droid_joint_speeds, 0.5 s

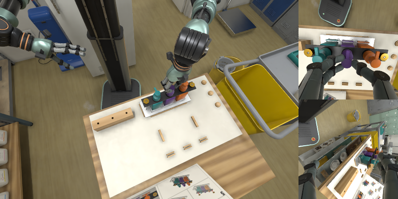R joints -42 8 136 55 -90 -83, 188 -76 196, -3 76 -65, 1 65 76, 126, tips 0 -75 146, 12 74 147, -12 74 147. L joints -16 44 128 42 -103 -43, 324 344 194, 0 2 -100, -35 94 1, 14, tips 0 15 145, 12 -16 145, -12 -17 146. Torso joints 945. Base. Camera 586 208 692, -38 6 -92, 4 100 5

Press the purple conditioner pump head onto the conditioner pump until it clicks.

[0.01, -0.01, 0.00, 0.00, -0.01, 0.00, 0.00, 0.000, 0.000, 0.000, 0.000, 0.000, 0.000, 0.000, 0.000, 0.000, -0.01, -0.10, -0.07, -0.10, 0.02, -0.09, 1.00, 0.000, 0.000, 0.001, 0.000, 0.002, 0.000, 0.000, -0.001, 0.001, 0.000, 0.000, 0.000, 0.000]
